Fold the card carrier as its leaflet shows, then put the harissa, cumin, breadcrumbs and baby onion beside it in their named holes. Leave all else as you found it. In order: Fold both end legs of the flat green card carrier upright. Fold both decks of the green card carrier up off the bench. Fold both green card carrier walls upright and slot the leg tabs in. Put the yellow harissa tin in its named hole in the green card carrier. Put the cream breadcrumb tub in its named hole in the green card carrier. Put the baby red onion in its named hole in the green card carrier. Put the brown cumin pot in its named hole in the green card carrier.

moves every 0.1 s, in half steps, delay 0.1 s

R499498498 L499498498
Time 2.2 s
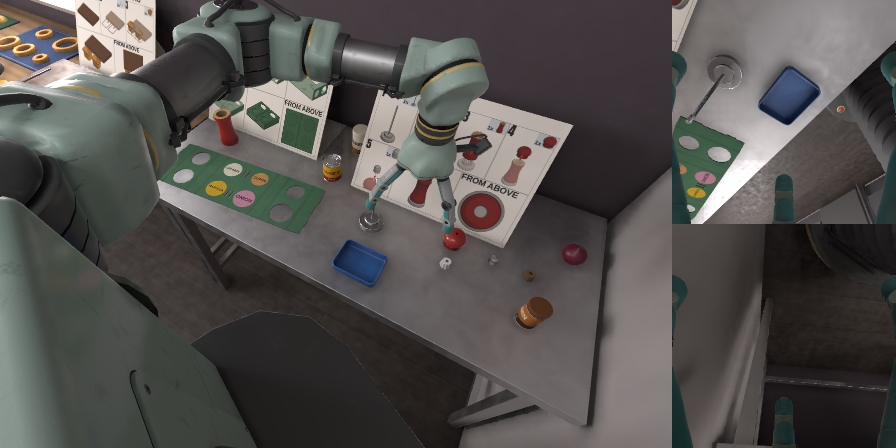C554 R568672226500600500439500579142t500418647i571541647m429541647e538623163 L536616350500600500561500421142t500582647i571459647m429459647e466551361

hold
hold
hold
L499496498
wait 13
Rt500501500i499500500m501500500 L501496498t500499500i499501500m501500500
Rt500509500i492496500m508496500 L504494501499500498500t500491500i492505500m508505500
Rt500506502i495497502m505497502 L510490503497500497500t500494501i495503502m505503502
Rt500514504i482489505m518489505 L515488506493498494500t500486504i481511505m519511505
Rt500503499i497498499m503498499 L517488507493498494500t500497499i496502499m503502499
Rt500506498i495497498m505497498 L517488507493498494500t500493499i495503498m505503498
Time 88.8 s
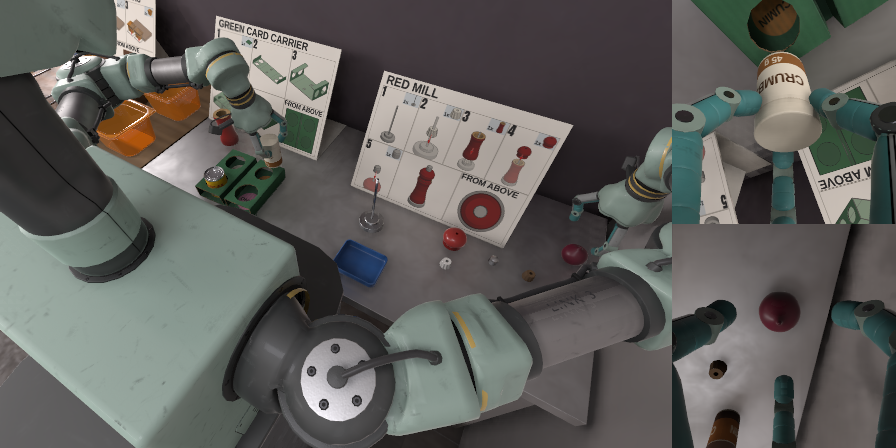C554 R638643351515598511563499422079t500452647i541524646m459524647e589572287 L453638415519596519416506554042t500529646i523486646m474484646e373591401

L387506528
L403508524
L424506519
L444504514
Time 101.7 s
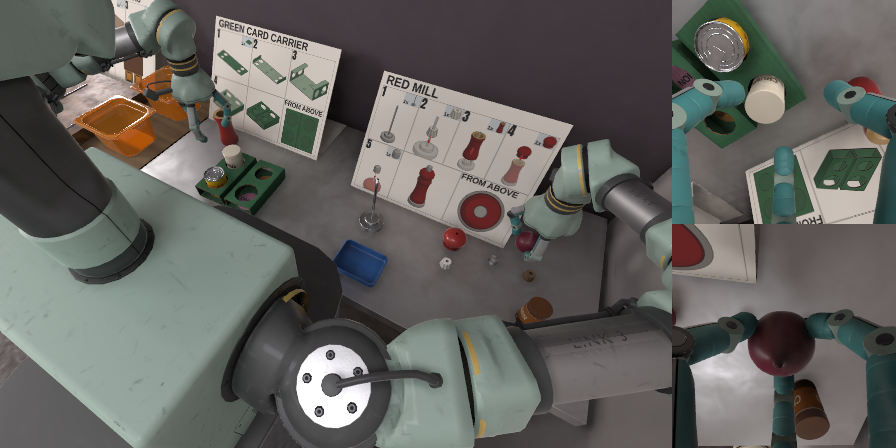C554 R600646346513599510562499422044t500470645i524513645m472516646e591569272 L417631422500600500415500553067t500541646i535479646m464479647e354583391

R332496478497500505500
R332496478497500505500
R333498480496500507500e492490554
R334498484
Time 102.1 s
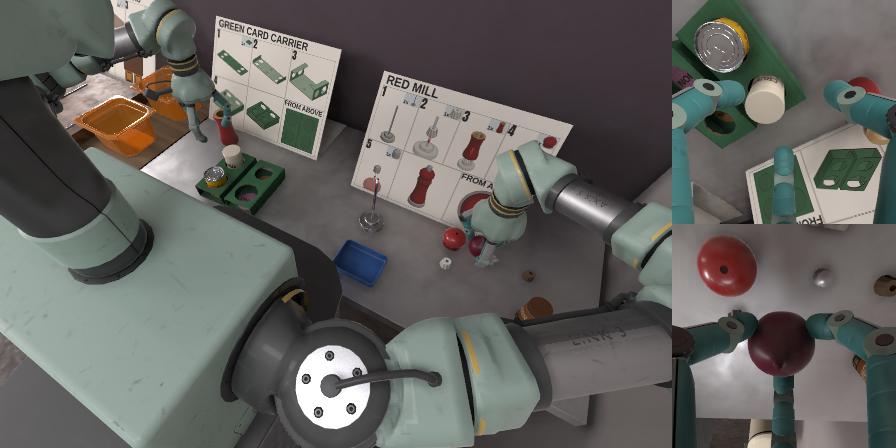C554 R574646343511599508562499422044t500470645i524513646m471516646e591568273 L417631422500600500415500553067t500541646i535479646m464479647e354583392

R334498501496500507500
R338498518
R340498540495500505500
R344498555497500505500
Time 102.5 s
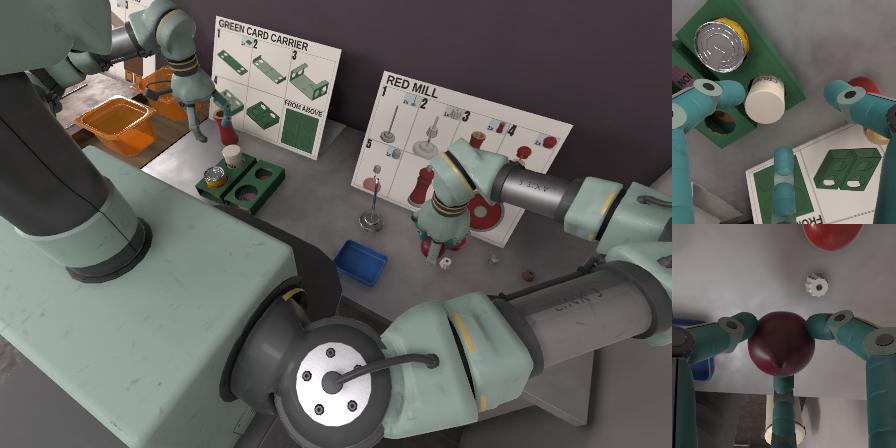C554 R548646344509599507562500422044t500470645i524513646m471516646e588567286 L417631422500600500415500553067t500541646i535479646m464479647e354582391

R346498564497500505500
R347498569497500505500
R349498569497500505500
R348496571497500505500
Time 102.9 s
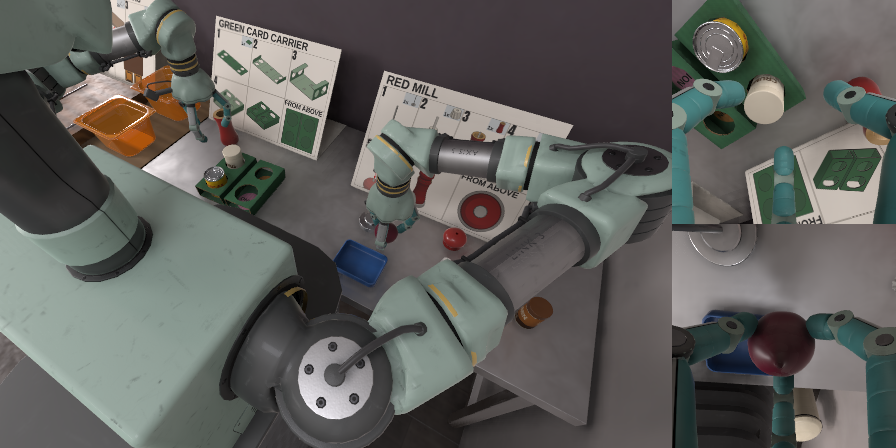C554 R524646354507600504562499422044t500470645i524514646m471516646e578568310 L417631422500600500415500553067t500541646i535479646m464479647e354582391

R350496572498500506500
R350496572498500506500
R351498570498500506500
R351498568498500506500
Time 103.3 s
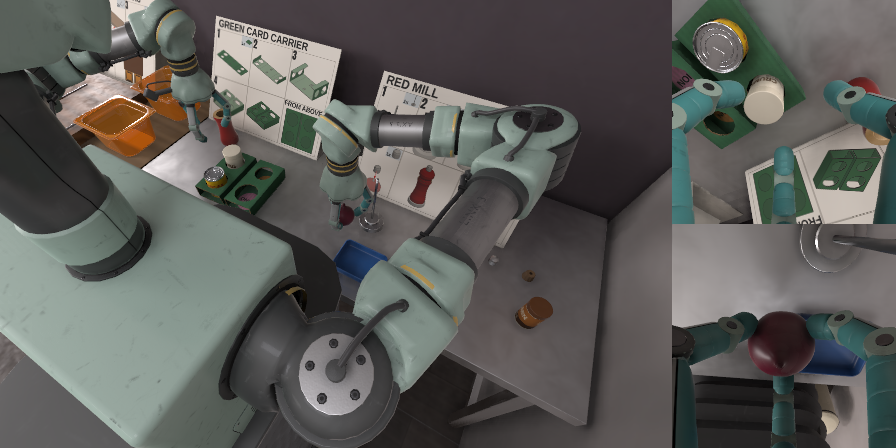C554 R501646366504600502562499422044t500470645i523514646m471516646e562570331 L417631422500600500415500553067t500541646i535479646m464479647e354582391

R363498563498500506500
R380498553
R408496542499500504500
R434496530
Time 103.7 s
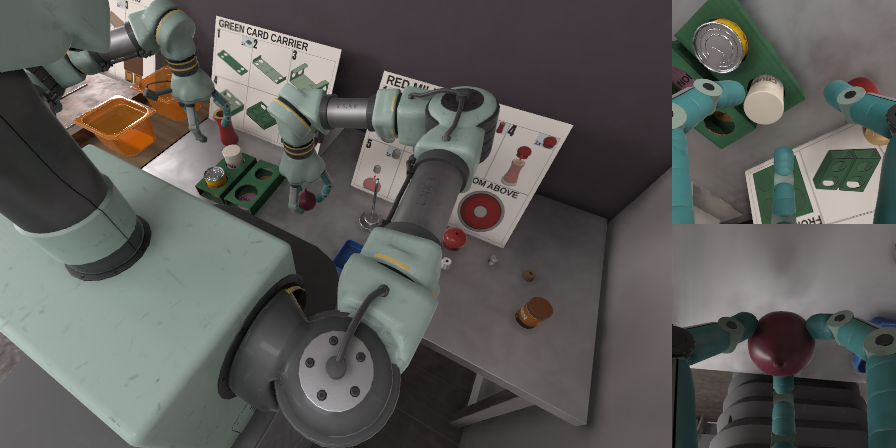C554 R480646376502600501562499422044t500470645i523514646m471516646e543573344 L417631422500600500415500553067t500541646i535479646m464479647e354582392

R460496518
hold
hold
hold
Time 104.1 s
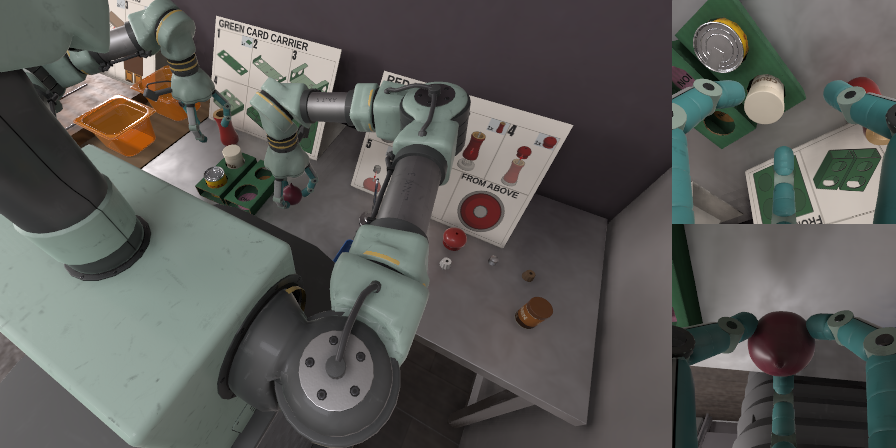C554 R473646379501600500562500422044t500470645i523514646m471516646e535573348 L417631422500600500415500553067t500541646i535479646m464479647e354582392

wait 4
R503498497
hold
Rt500513496m520490492
hold
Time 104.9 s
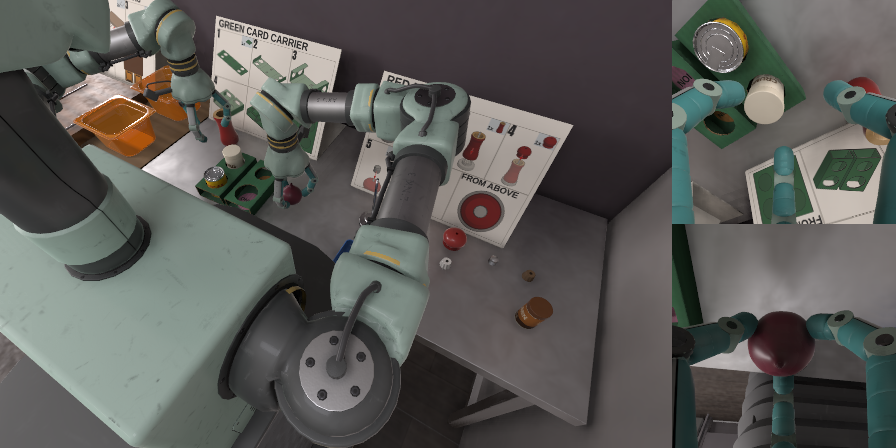C554 R473646379501600501562500422044t500470645i523514646m471516646e535573348 L417631422500600500415500553067t500541646i535479646m464479647e354582392

hold
B500503501
B499512502
B497526505
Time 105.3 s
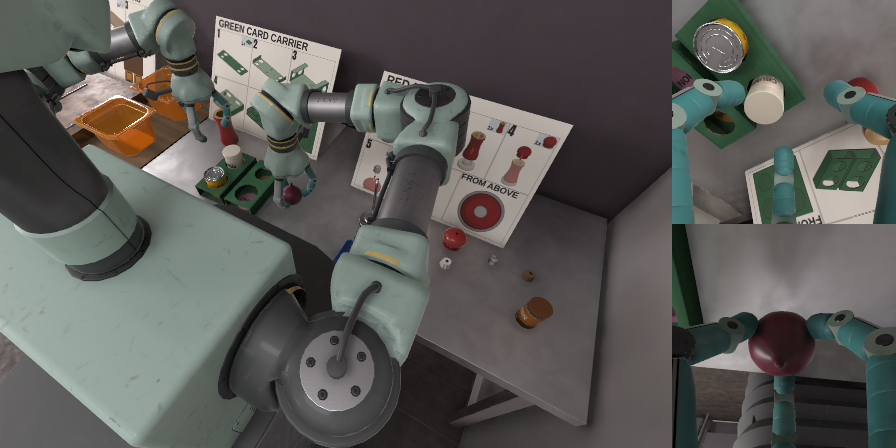C554 R473646379501600501562500422044t500470646i524514646m472517646e534573348 L416631422500600500415500553067t500541646i535479646m464479647e354582392

B495540508
B495549510
B495551510
B495547509
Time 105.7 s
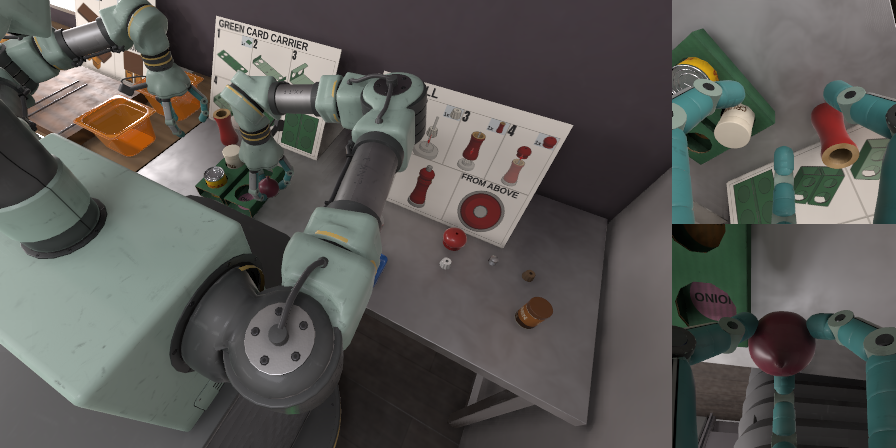C554 R455646386501600501564500423044t500470646i524514646m472517646e520573355 L398631428500600500414500551067t500541646i535479646m464479647e339582395

B495537507
B497523505
hold
R510496494
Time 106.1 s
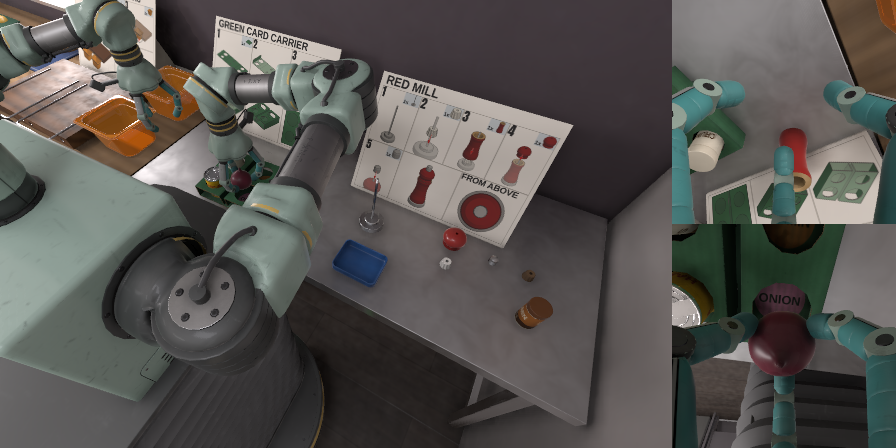C554 R440646392501600501566500424044t500470646i524514646m472517646e505573363 L382631432501600500413501550067t500541646i535479646m464479647e323582399

hold
hold
hold
hold
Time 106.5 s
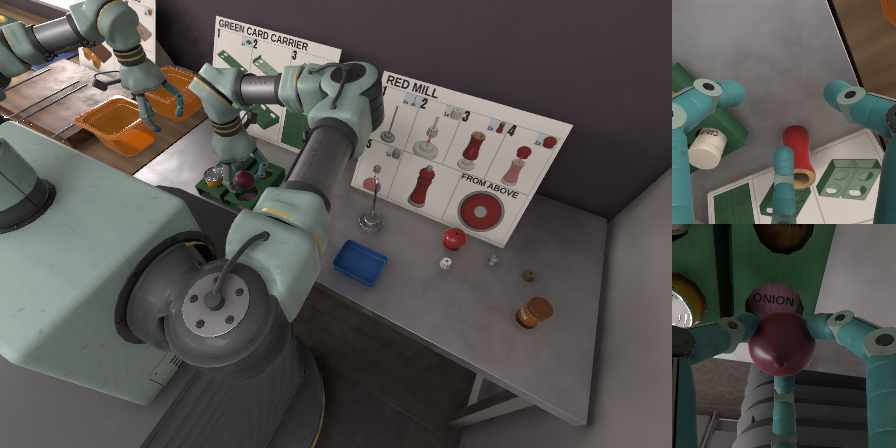C554 R442646391500600501566500424044t500470646i524514646m472517646e505573363 L384631432500600500413500550067t500541646i535479646m464479647e322582399

hold
hold
hold
hold
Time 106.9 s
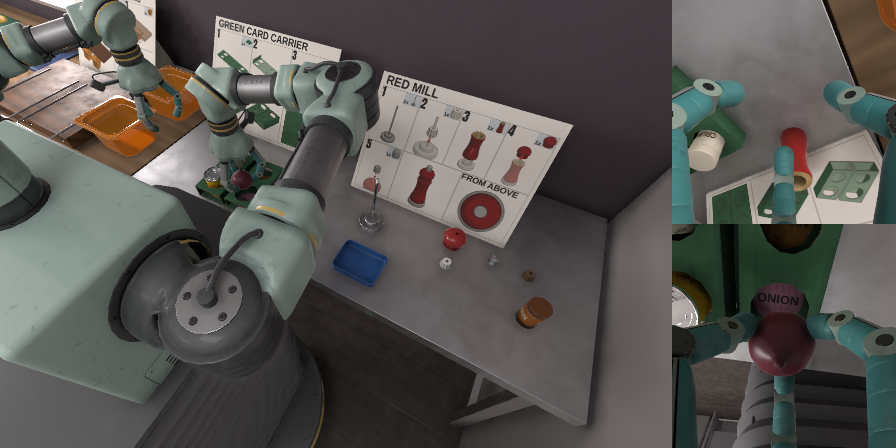C554 R441646391501600501566500424044t500470646i524514646m472517646e504573363 L383631432500600500413500550067t500541646i535479646m464479647e322582399

hold
hold
R498504499
R498512499
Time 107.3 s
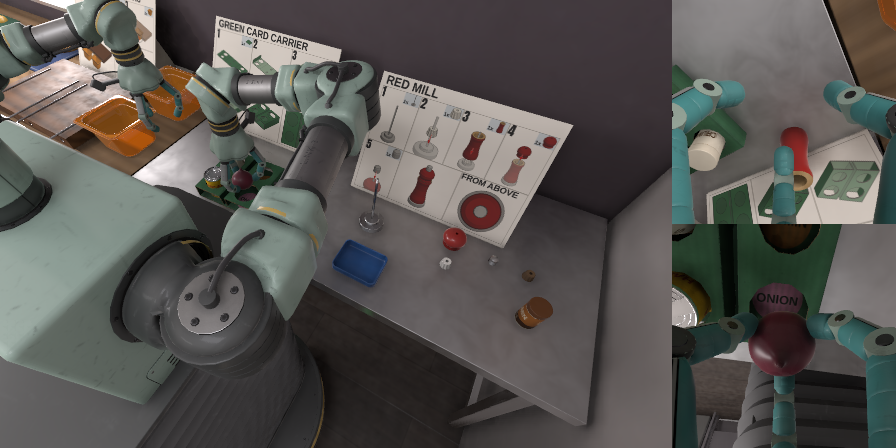C554 R441646391501600501566500424044t500470646i524514646m472517646e504573363 L383631432500600500413500550067t500541646i535479646m464479647e322582399

R496522501499500502500
R496528499
R496534499
R499536498
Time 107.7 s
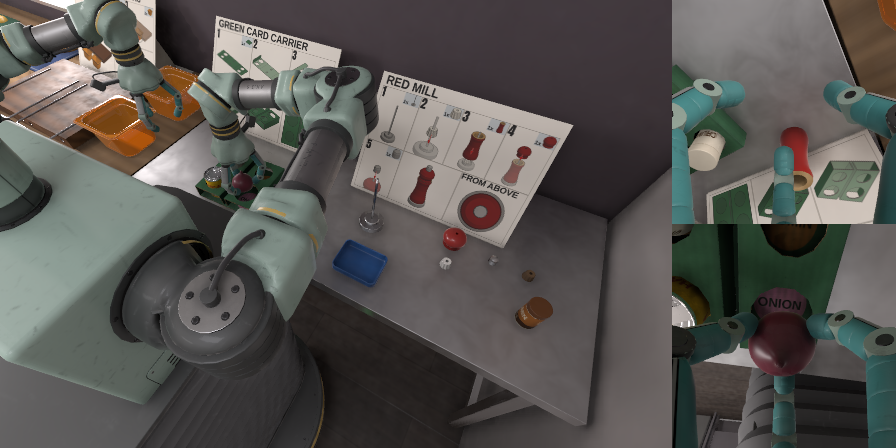C554 R440649392500600500565500424044t500470646i524514646m472517646e504576363 L383631432500600500413500550067t500541646i535479646m464479647e322582399

R499534498
R501528498t500512496i482493492
R501520498
R501514498t500509497i486495494m515492494
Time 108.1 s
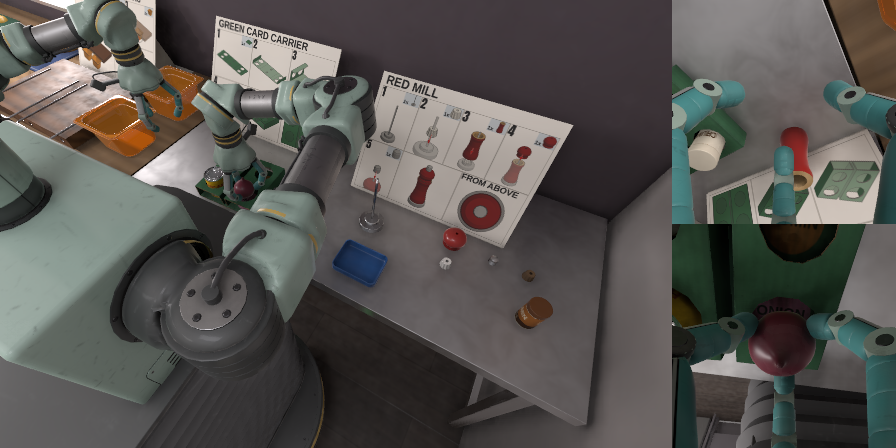C554 R440655392500600500566500424044t500470646i524514646m472517646e503580364 L383631432500600500413500550067t500541646i535479646m464479647e322582399

R501508496t500503499i495498498m505497498
Rt500499500i501500500m499500500
Rt500498500i502501500m499501500
Rt500497500i503501500m498502500
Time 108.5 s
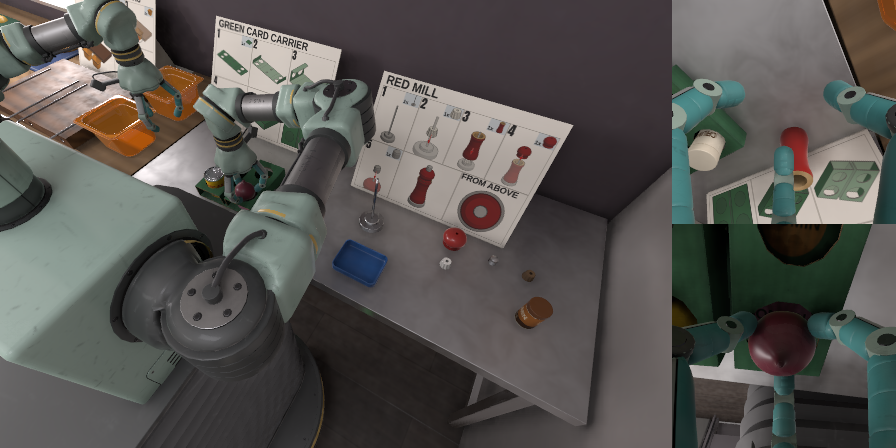C554 R440656392500600500566500424047t500469646i525514646m471517646e503581364 L383631432500600500413500550067t500541646i535479646m464479647e322582399

Rt500496500i503502500m496502500
Rt500492500i509505500m491505500
Ri509505501m490505501
Rt500495501i509505501m491505501
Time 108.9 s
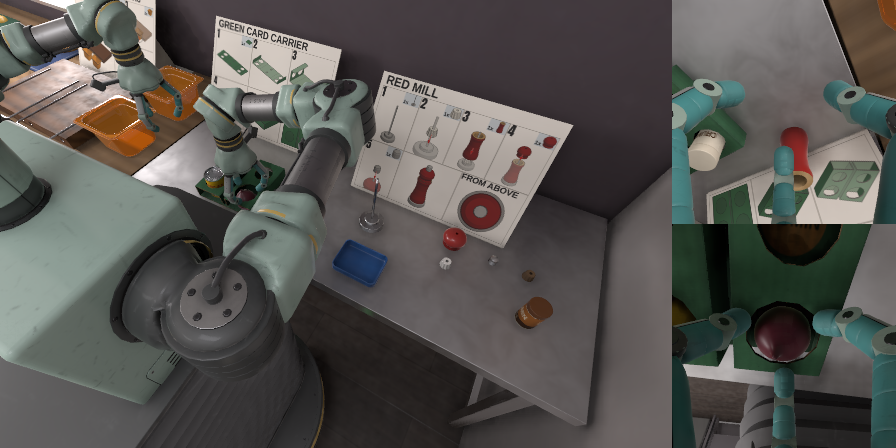C554 R440656392500600500566500424059t500462646i530517646m466520646e503581364 L383631432500600500413500550067t500541646i535479646m464479647e322582399

Ri507504501m493503501
Ri505503500
Ri504503500m503498500
Rm505497500
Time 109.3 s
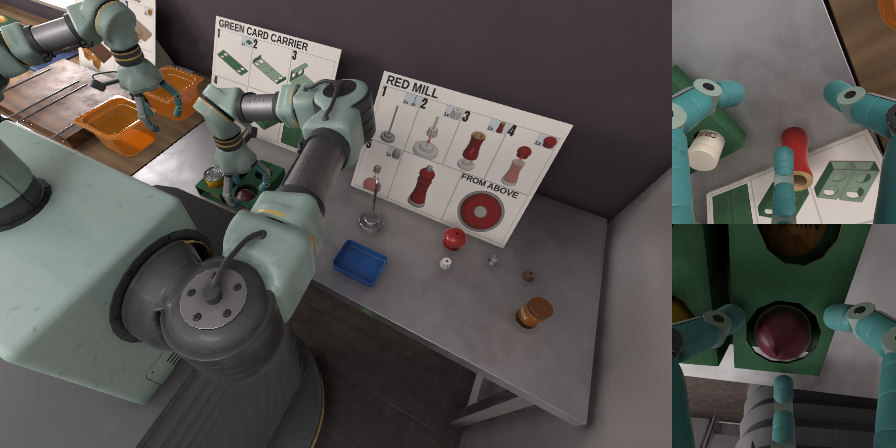C554 R440656392500600500566500424072t500459647i537521646m458524647e503581364 L383631432500600500413500550067t500541646i535479646m464479647e322582399

hold
Ri502501501m503499500
Ri501501501
Rm502499500
R501494498m503499500
R501474498i500500501
R505448495
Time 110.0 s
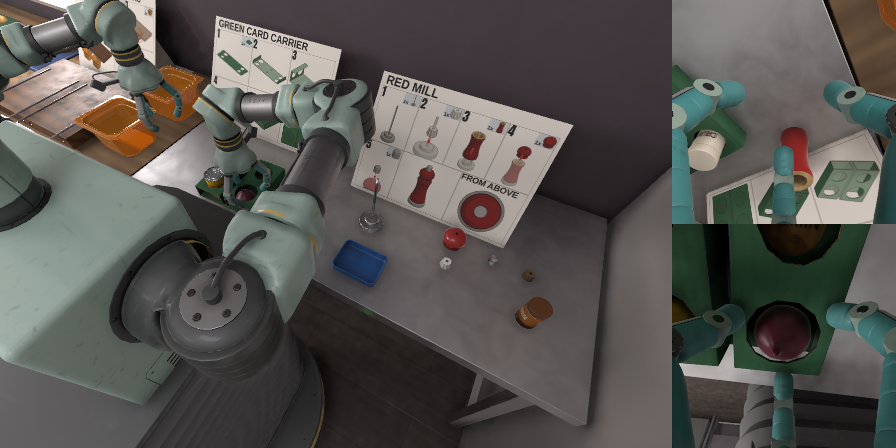C554 R440656392500600500566500424069t500459647i538522647m462521647e503581364 L383631432500600500413500550067t500541646i535479646m464479647e322582399

R529418483500504500500i498499500m502499499
R558406468500510500500t500499500m499500500
R596422449500514500500
R625452436499514502500
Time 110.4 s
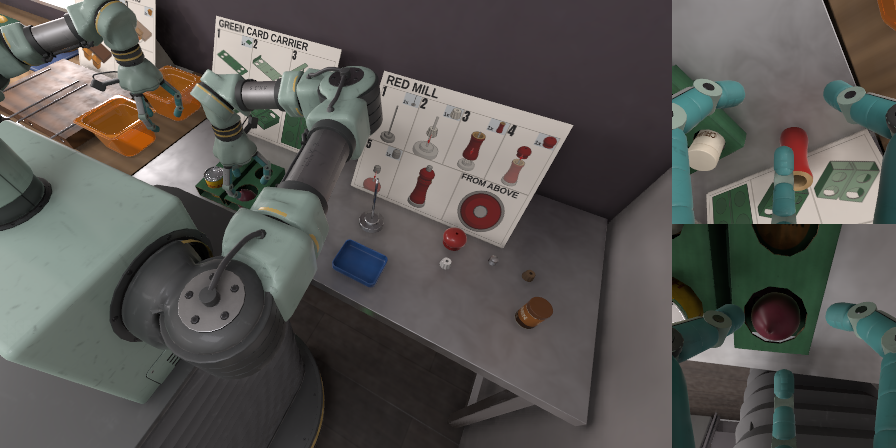C554 R443647391500600501564500423067t500459647i537522647m465520647e507574362 L383631432500600500413500550067t500541646i535479646m464479647e322582399

R642478426499514502500
R649492424498514499500m499501500
R651496423498516499500
R651496423498516499500
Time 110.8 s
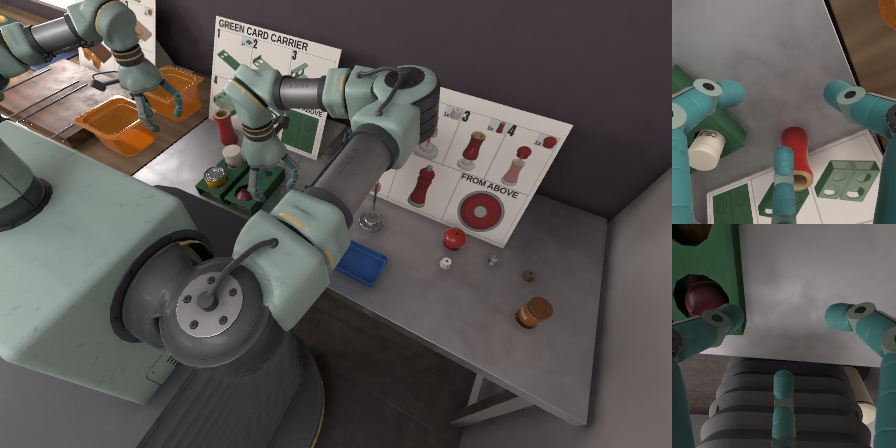C554 R464641381499600501558501419068t500458647i537521647m464521647e527570351 L383631432500600500413500550067t500541646i535479646m464479647e322582399

R652498421498516499500
R652498421500514500500t500499500i501500500
R652498421500514500500
R651498423500514500500
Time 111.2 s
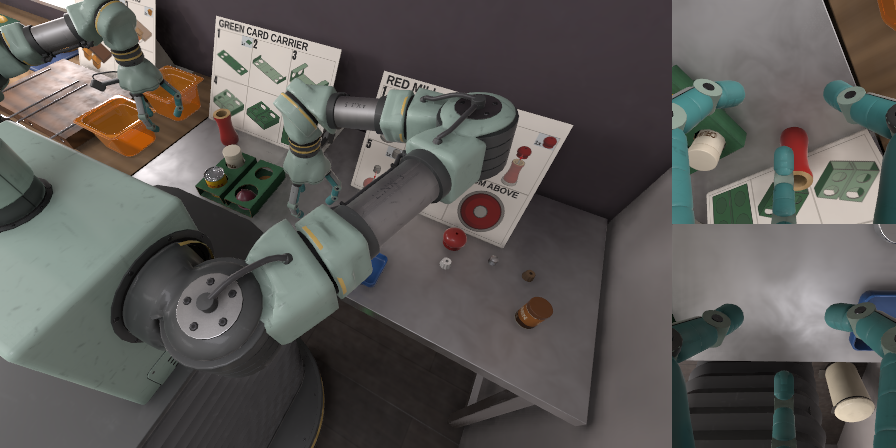C554 R487641369500600500551500414069t500458647i537521647m463521647e546569332 L383631432500600500413500550067t500541646i535479646m464479647e322582399

R649498422498514499500
R649498422499514498500t500499500m499501500
R649498422499514498500
R651498423501516498500
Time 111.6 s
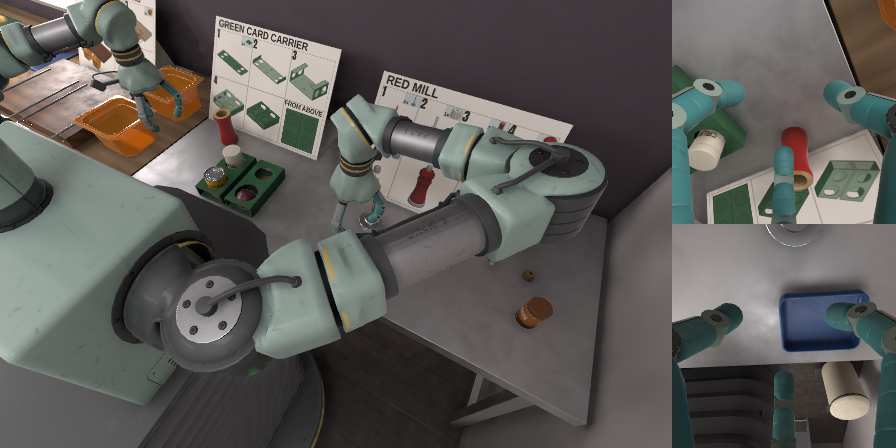C554 R511641357499600500544500410070t500457647i537521647m463521647e559568307 L383631432500600500413500550067t500541646i535479646m464479647e322582399

R651498423500516500500
R651498423500516500500i501501500
R651498423500514500500
R651498423501514498500
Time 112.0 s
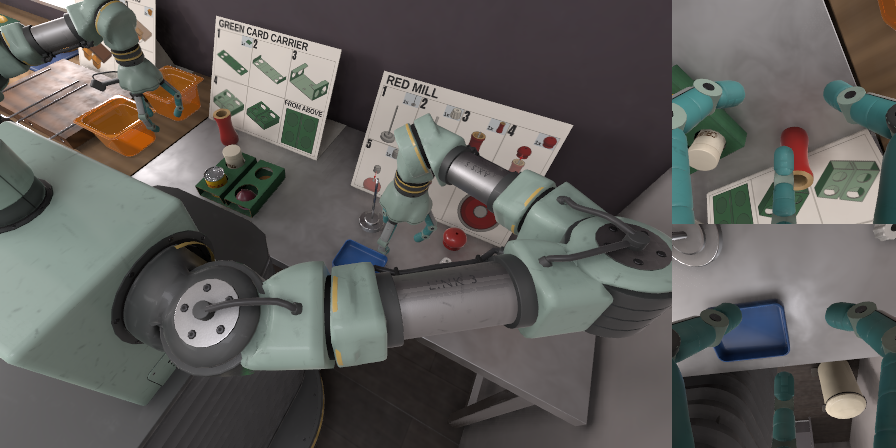C554 R534641346500600500537501407071t500457647i537521647m463522647e565570282 L383631432500600500413500550067t500541646i535479646m464479647e322582399

R651498423501514498500
R651498423499516498500t500499500m499500500
R649500422498516499500
R649498422498514499500
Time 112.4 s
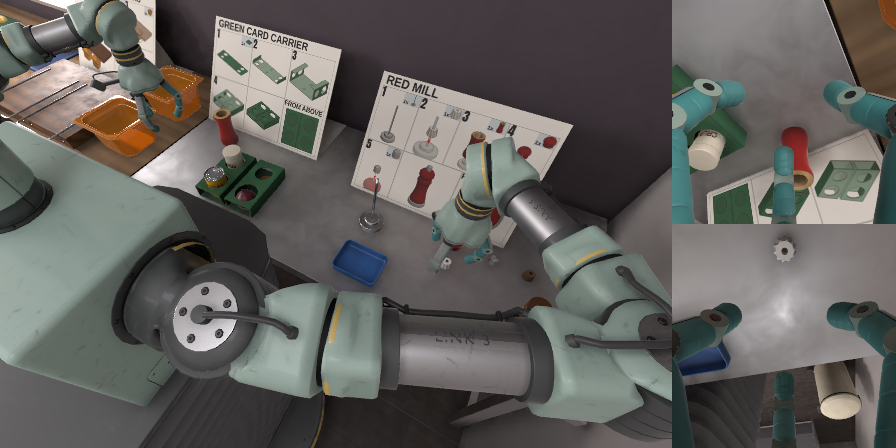C554 R558641334500600501529501404071t500456647i538522647m462522647e564573263 L383631432500600500413500550067t500541646i535479646m464479647e322582399

R651498425501514498500
R648498426501514498500t500499500
R635498431501514498500
R616498440499512498500
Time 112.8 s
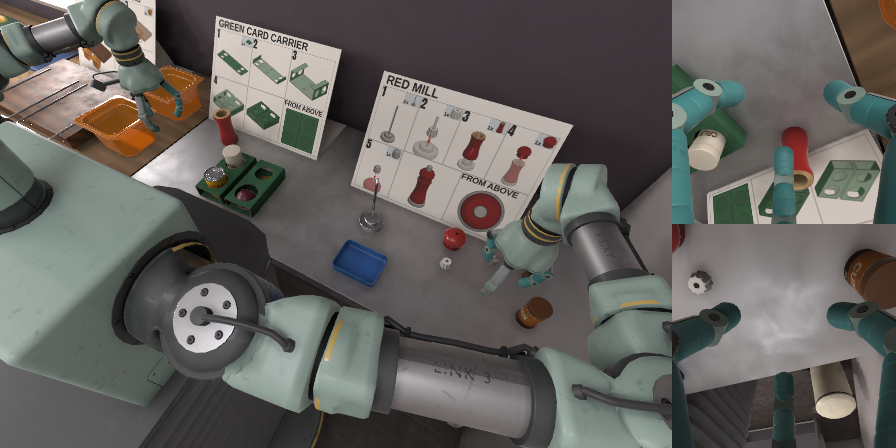C554 R582641322499600501522501402072t500456647i538522647m462522647e562576254 L383631432500600500413500550067t500541646i535479646m464479647e322582399

R590496452499508498500
R565496466499506498500
R537496479
hold
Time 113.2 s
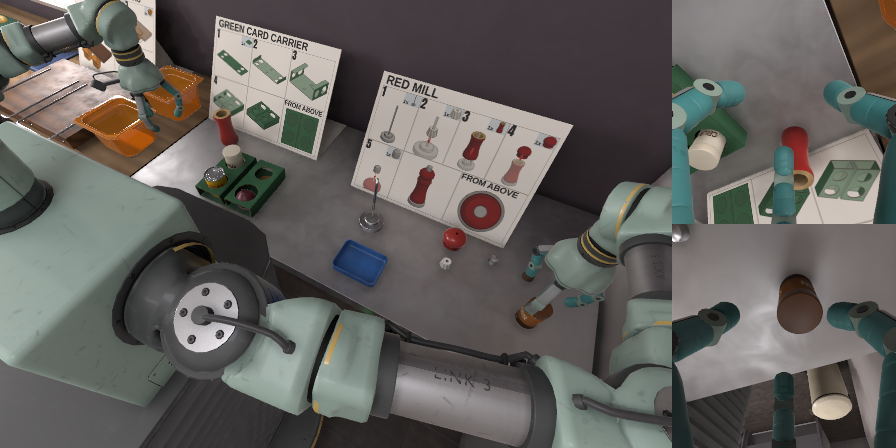C554 R598641314500600500516500401073t500455647i538522647m462522647e562576253 L384631432500600500413500550067t500541646i535479646m464479647e322582399

hold
hold
hold
hold
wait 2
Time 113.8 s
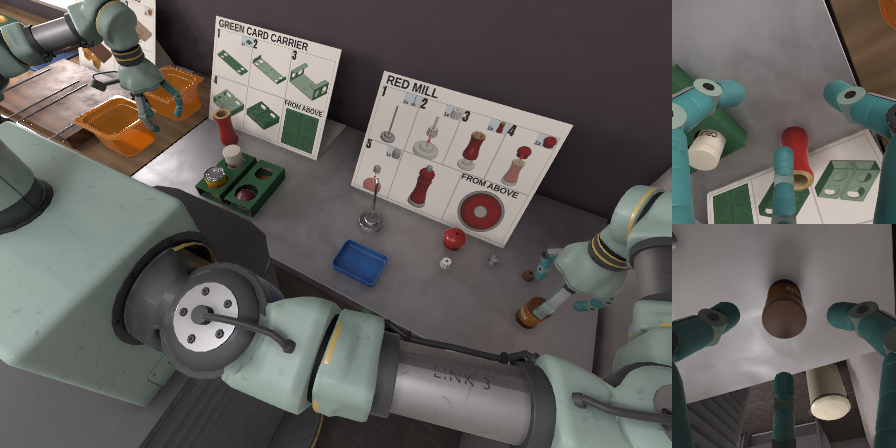C554 R600641313500600500515500401073t500455647i538522647m462522647e562576253 L384631432500600500413500550067t500541646i535479646m464479647e322582399

R496496501
hold
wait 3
R497510497
R495526497i499499500m501500500
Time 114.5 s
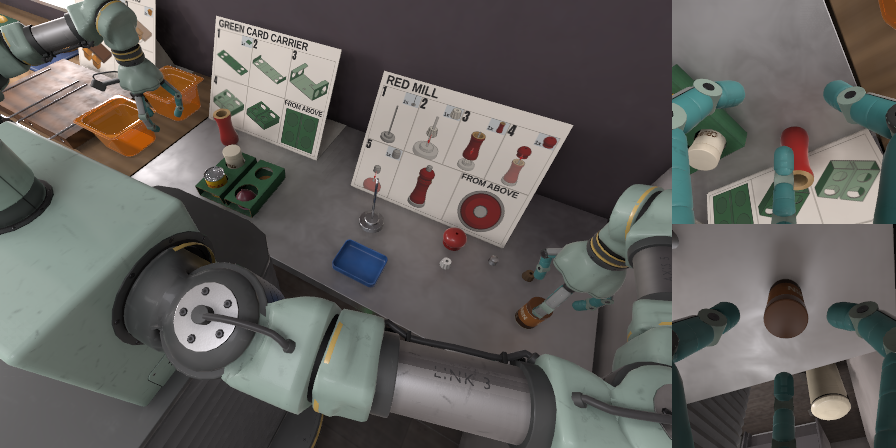C554 R600641313500600500515500401073t500455647i538522647m462522647e562576253 L384631432500600500413500550067t500541646i535479646m464479647e322582399

R493542496t500505499i494497499m506497499
R493552496t500503500i497498500m503498500e500504508
R495552497t500501500i499499500m501499500
R497546497t500505500i494496499m506496499
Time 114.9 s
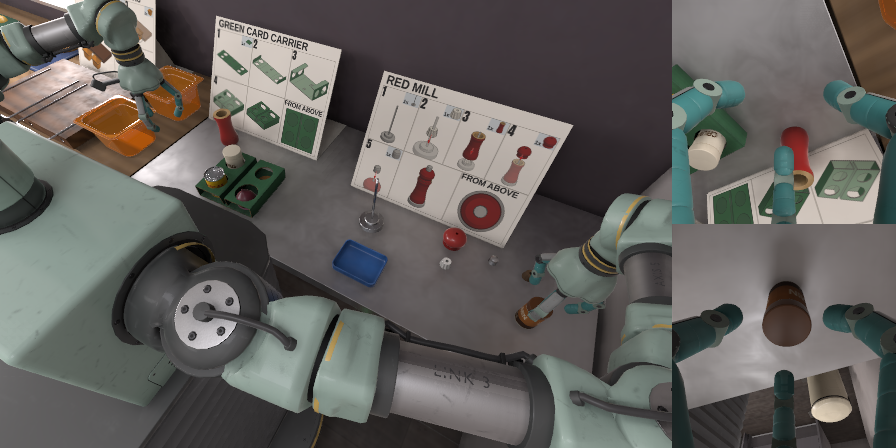C554 R599647313500600500515500401065t500458646i535520647m465520646e562577253 L384631432500600500413500550067t500541646i535479646m464479647e322582399

R499538498t500503500i498499500m502499500
R499528498t500505499i494497499m506497499
R498516499t500501500i501501500m499501500
hold
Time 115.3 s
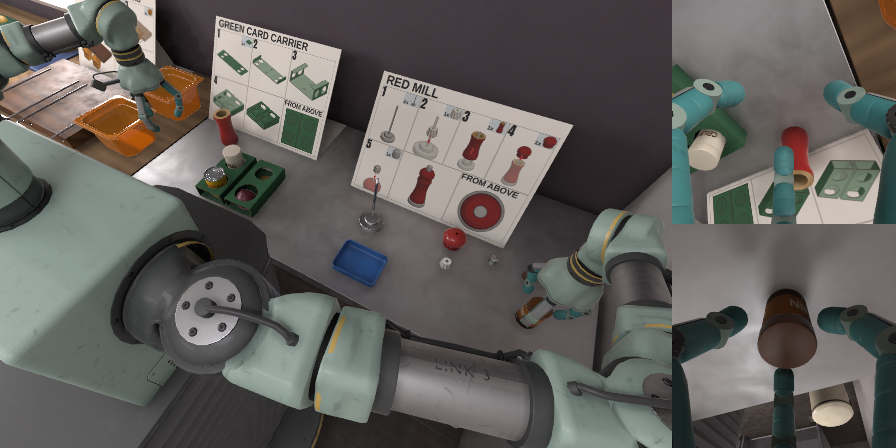C554 R599654313500600500516500401058t500462646i532518646m468518646e562578254 L384631432500600500413500550067t500541646i535479646m464479647e322582399

Rm498501501
Rt500503500i497498500m503498500
Rt500504500m504498500
Rt500504500m504498500
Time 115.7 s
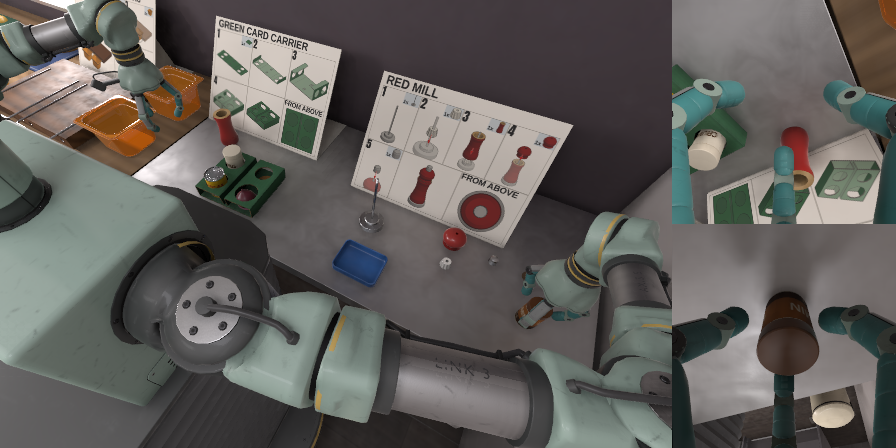C554 R599655313500600500515500401058t500463646i532518646m468519646e562578255 L384631432500600500413500550067t500541646i535479646m464479647e322582399

Rt500504500i496498500m504498500
Rt500504500m504498500
Rt500504500i497498500m504498500
Rt500504500i496498500m504498500
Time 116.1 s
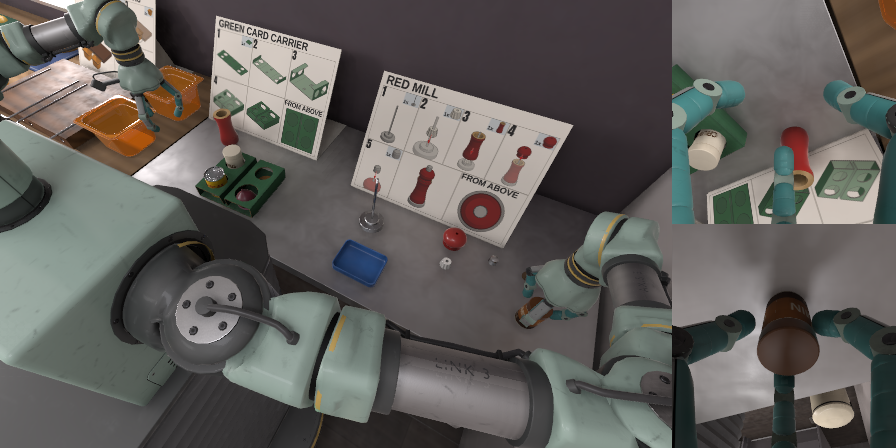C554 R599655313500600500516500401047t500468646i527516646m473516646e562578255 L384631432500600500413500550067t500541646i535479646m464479647e322582399

Rt500504500m504498500
Rt500504500i496498500m504498500
Rt500504500i501500500m499500500
Rt500502500i496498499m503498499
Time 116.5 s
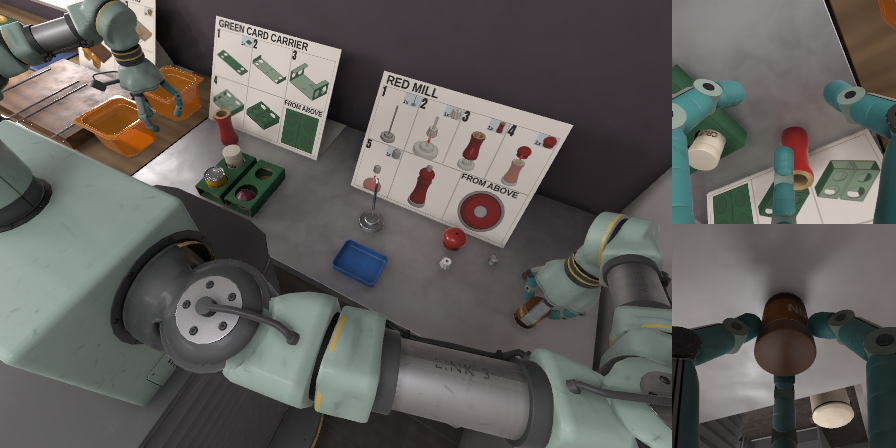C554 R599655313500600500516500401040t500473647i525514647m476514647e562578255 L384631432500600500413500550067t500541646i535479646m464479647e322582399

Rt500507497i489494495m511493495
Rt500512494i481489491m519489491
Rt500514494i481489491m520489491
Ri482490492m519490491
hold
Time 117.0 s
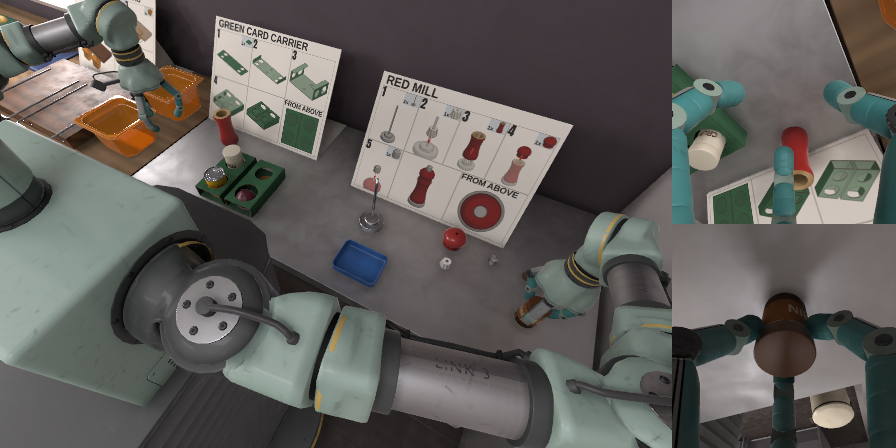C554 R599655313500600500516500401036t500474646i523513646m478513646e562578255 L384631432500600500413500550067t500541646i535479646m464479647e322582399

hold
R498474499
R496448501
R482414506
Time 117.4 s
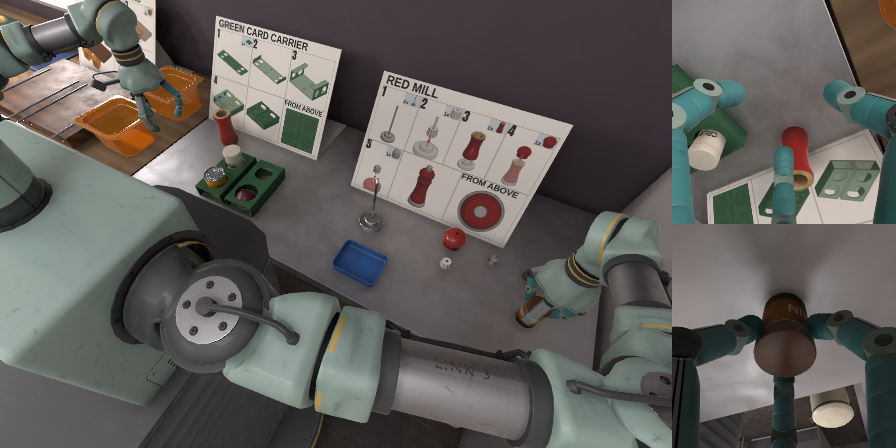C554 R599654313500600500516500401036t500474646i523513646m478513646e562578255 L384631432500600500413500550067t500541646i535479646m464479647e322582399

R463398515
R428412530
R396440547
R373472555
